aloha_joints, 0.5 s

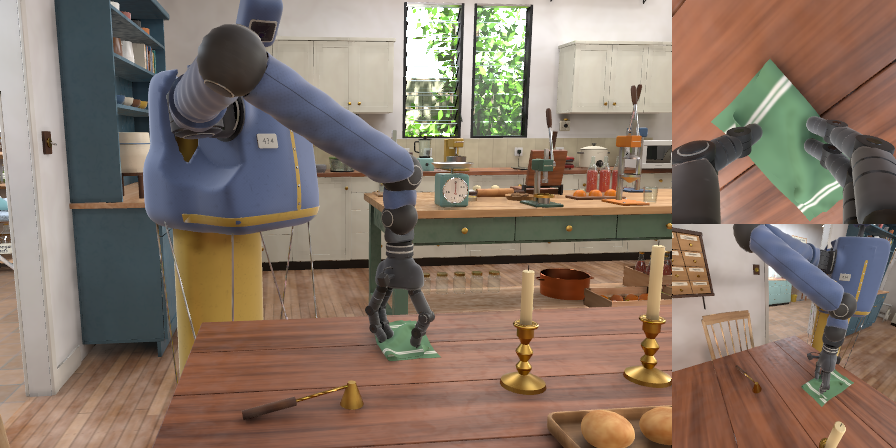R joints 99 33 -123 112 -61 -4 -16, 668 -155 28, 2 0 -100, -100 -3 -2, 54, tips 0 -39 177, 15 37 178, -15 38 178. Torso joints 682. Camera 1308 -1168 464, -62 77 -16, 78 63 0
[1.735, 0.584, -2.148, 1.960, -1.058, -0.062, -0.278, 0.35, 0.000, -0.039, 0.177, 0.015, 0.037, 0.178, -0.015, 0.038, 0.178, 0.682]

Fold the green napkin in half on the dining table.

[1.726, 0.582, -2.149, 1.953, -1.054, -0.067, -0.283, 0.36, 0.000, -0.039, 0.177, 0.015, 0.037, 0.178, -0.015, 0.038, 0.179, 0.682]
